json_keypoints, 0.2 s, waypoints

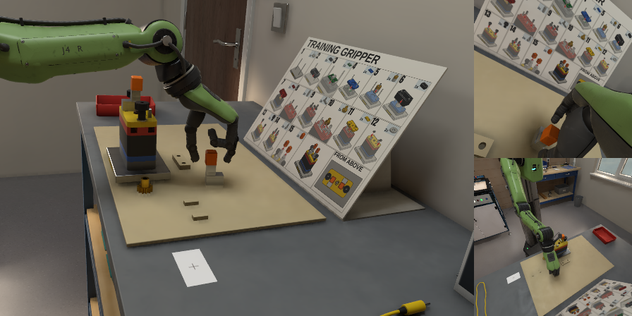R 665 -331 65, 0 1 -100, 90 -44 0, 28, tips 15 17 124, 15 76 126, 6 44 74, -10 40 66. Base. Camera 248 -919 340, 59 73 -36, 80 -60 9
{"arm": {"points": [664.8, -331.4, 184.8, 643.3, -320.0, 64.8, 686.5, -341.0, 64.7], "thumb": [15.0, 17.0, 124.3], "index": [15.2, 76.5, 125.8], "middle": [6.4, 43.5, 74.1], "ring": [-10.0, 40.2, 65.7]}, "base": [0.0, 0.0, 0.000]}

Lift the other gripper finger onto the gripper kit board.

{"arm": {"points": [654.8, -311.0, 254.8, 633.2, -299.9, 134.8, 676.7, -321.2, 134.8], "thumb": [15.1, 16.2, 124.3], "middle": [6.4, 43.3, 73.8], "ring": [-10.1, 40.7, 65.6]}, "base": [0.0, 0.0, 0.001]}
